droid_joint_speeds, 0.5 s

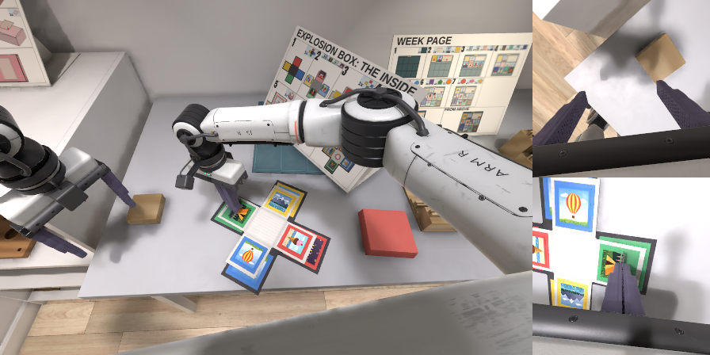R joints 77 -5 -100 58 -94 87 -76, 452 18 24, -13 -16 -98, 61 76 -21, 0. L joints 103 60 -116 116 -91 74 -74, 401 280 118, 0 0 -100, 79 -62 0, 114. Torso joints 405. Base. Head -10 54. Camera 142 -13 564, 58 -10 -81, -17 -98 0

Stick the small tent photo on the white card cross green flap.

[-0.01, 0.22, -0.01, 0.39, -0.12, -0.19, 0.14, 0.88, 0.00, 0.00, 0.00, 0.00, 0.00, 0.00, 0.00, 0.11, 0.000, 0.000, 0.000, 0.000, 0.00, 0.00]
